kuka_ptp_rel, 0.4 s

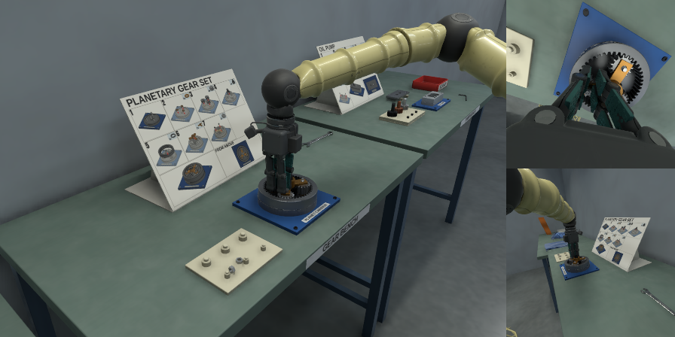R joints 113 34 69 102 108 79 59, 737 -78 78, -1 0 -100, 7 -100 0, 12. Torso joints 537. Base. Camera 292 634 530, 53 -72 -44, -81 -59 0

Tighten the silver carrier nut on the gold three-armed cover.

PTP_REL {A1 -0.13, A2 0.06, A3 0.17, A4 0.02, A5 -0.16, A6 -0.10, A7 -1.39}
GRIP(26.9)
